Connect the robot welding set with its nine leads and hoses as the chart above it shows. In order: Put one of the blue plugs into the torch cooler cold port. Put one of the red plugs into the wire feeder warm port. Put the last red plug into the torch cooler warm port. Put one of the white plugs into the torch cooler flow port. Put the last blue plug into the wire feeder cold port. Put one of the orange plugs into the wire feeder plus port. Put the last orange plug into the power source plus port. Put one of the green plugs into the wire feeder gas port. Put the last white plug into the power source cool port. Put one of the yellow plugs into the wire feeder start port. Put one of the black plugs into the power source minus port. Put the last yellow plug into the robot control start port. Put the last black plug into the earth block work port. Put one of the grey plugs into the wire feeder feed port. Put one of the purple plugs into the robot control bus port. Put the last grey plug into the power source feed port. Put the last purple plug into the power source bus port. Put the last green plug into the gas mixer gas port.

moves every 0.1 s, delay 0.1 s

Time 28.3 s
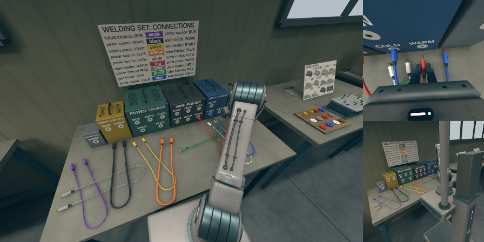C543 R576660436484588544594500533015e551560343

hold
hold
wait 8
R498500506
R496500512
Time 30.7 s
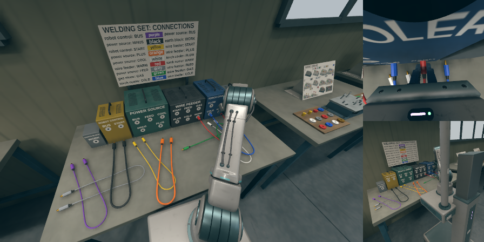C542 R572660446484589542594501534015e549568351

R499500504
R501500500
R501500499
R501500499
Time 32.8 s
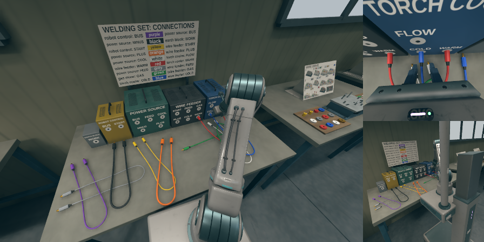C543 R556654430481587545592500538032e544550337

R486511490500499501500e501498498
R495510496500499501500e502502502
R499505499e502502501
hold
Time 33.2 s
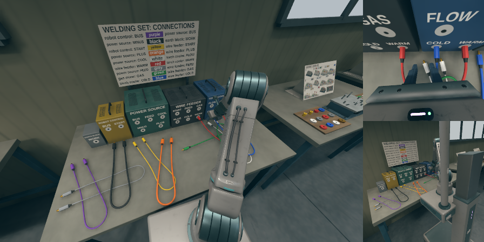C543 R549658425480587546592500540032e543548335

hold
R500509500500499500504
R501517499
R504517501500499500500
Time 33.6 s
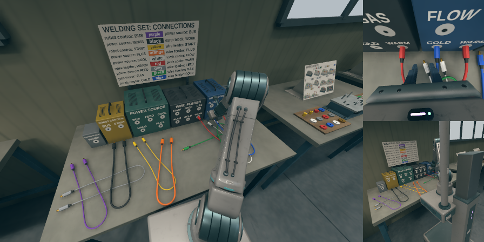C543 R549660425479587545591500541036e545550336

R508510503
R506505503
R503506501
R501510500
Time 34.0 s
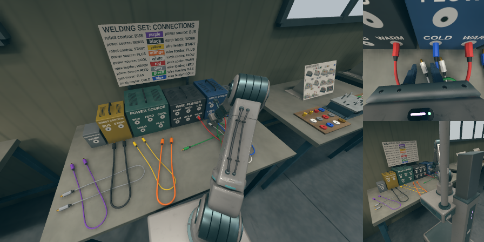C543 R551664426479587545591500542035e547552337

R501514500
R501515500
R501513500
R501510500499500501465
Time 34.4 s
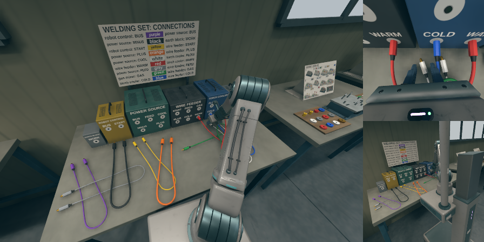C543 R551668426479586546591499542035e550554339

hold
hold
hold
hold
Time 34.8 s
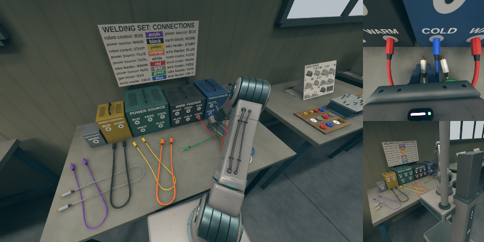C543 R551670426479586546591500542014e550555339

hold
R500488499
R500474499
R500457500
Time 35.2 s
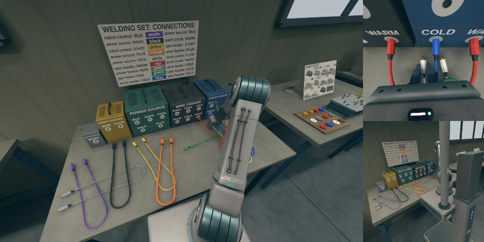C543 R551665426479587545591501542014e548552337

R502450501500501500500
R510449503500503500500
R516455505500505500500
R514469509500504500500
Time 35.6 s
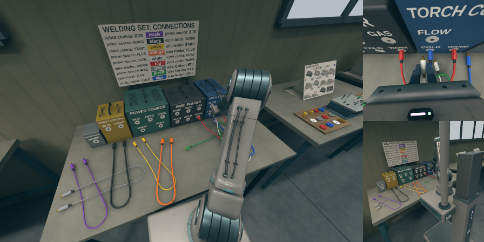C543 R554647427480586546592500539014e543546332

R509483512501503500500
R504494509
R501499504500501500500
hold
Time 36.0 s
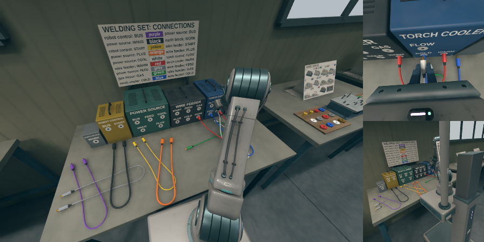C543 R557640430482586547593500536014e541544331

R500500500
hold
hold
hold
hold
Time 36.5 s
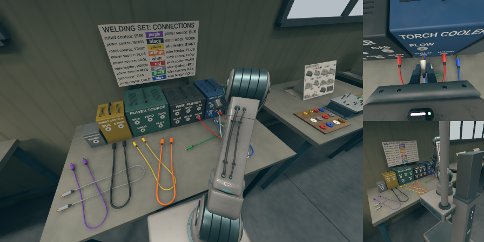C543 R557640430482586547593500536014e541545331

hold
R499500501
R497500507
R495500513500501500500
R495500514
R495500513
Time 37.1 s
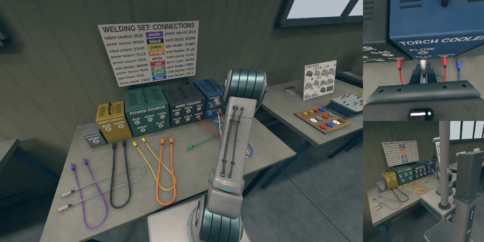C543 R556641434482586547594500535014e541546333

R495499512
R495500512
R495500514
R494499515
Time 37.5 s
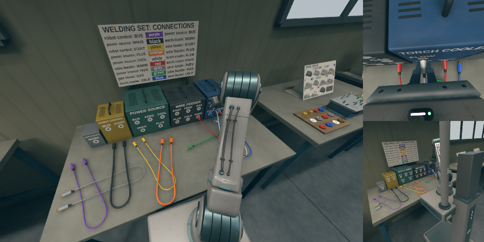C543 R554641438482587546594501535014e539548337

hold
R496500510
hold
R495500510
R496500509
R498500505
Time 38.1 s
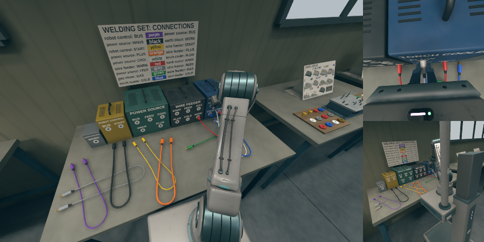C543 R554640439483588545594501535014e538550338

R499500500
R499500499
R500500499
hold
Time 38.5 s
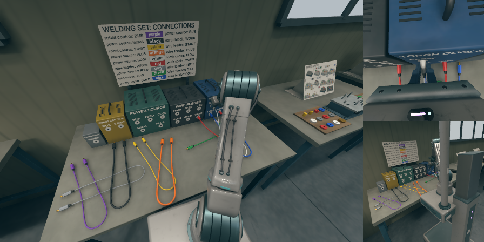C543 R554640438483586547594500534014e539548336

hold
R499500499500500500515
hold
hold
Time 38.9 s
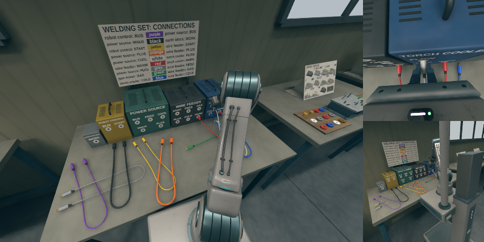C543 R554641438483586547594500534029e539548336

R501500500
R503494498e497497498
R506484493
R516483495500502500500
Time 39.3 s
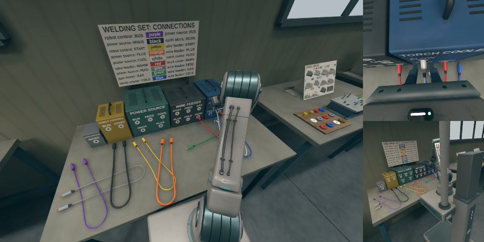C543 R555640437483586547594500534029e539548336

R531492503500505500500
R541508512500507500500
R543521515500507500500
R540530514500507500500
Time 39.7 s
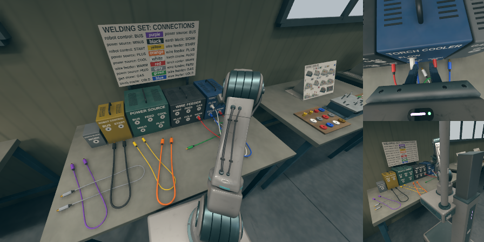C543 R566637438486586548596500529029e542549336

R539533514500507500500
R537533513500506500500
R536530512500506500500
R531525510500505500500
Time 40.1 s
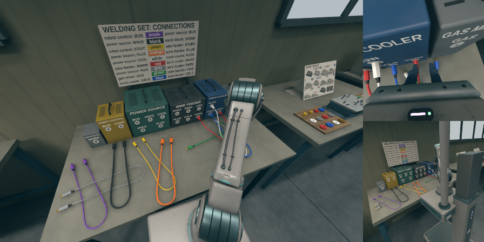C543 R582650444490587549598500520029e550561345

R523518508500504500500
R514510505
hold
hold
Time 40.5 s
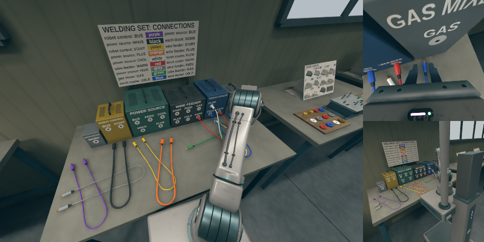C543 R592658447492587549599501514029e556571349

hold
hold
R500510500500498499500
R500519500500497499500
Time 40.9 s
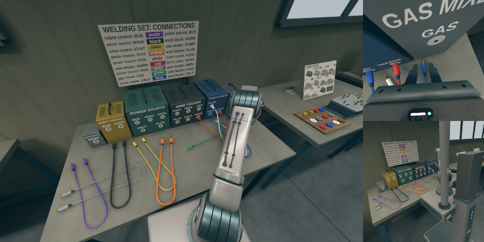C543 R592658447492587549599501514029e556571349

R500523500500497500500
R500519500
R500518499
R500516500
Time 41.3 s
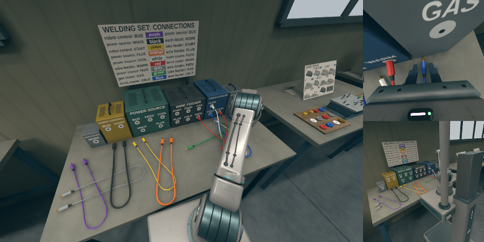C543 R592666447491587549598500518029e558575350

R500510500
R500503500
hold
R500499500500500500471
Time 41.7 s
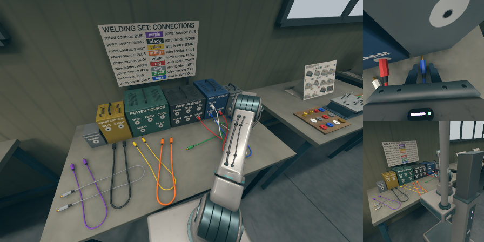C543 R592671447491587549598500518029e559577351

R500500500
hold
hold
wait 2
R498492492
